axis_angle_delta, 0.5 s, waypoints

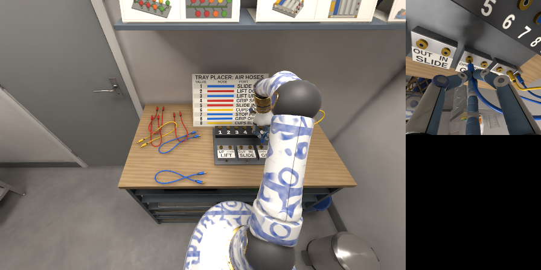R 524 -149 115, -24 -23 -94, -3 -97 24, 4, tips 0 -12 147, 10 2 147, -8 3 147. Base. Head 0 50. Camera 17 151 734, 64 0 -77, 0 -100 0

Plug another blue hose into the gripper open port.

position: -0.2 -0.1 -0.6; rotation: 0.62 0.15 0.77 0.1; gripper: 0.0; thumb: 0.0 1.0 -0.5; index: -0.6 -0.6 -0.3; middle: 0.6 -0.5 -0.3
